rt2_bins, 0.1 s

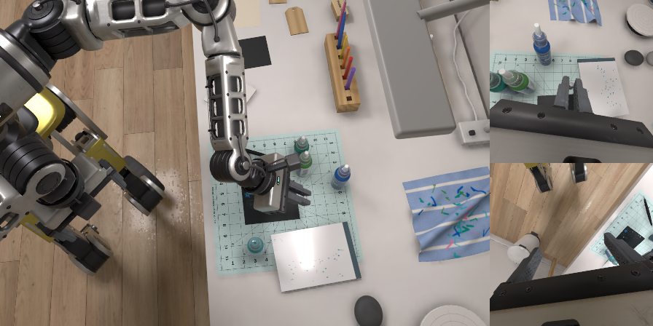R 340 25 283, 0 0 -100, 0 100 0, 110. L 588 314 106, 59 37 -72, 53 -85 0, 10. Camera 680 70 990, -25 24 -94, 77 64 -4

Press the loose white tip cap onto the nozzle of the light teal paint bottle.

0 128 128 128 128 128 128 0 121 118 140 128 127 107 242
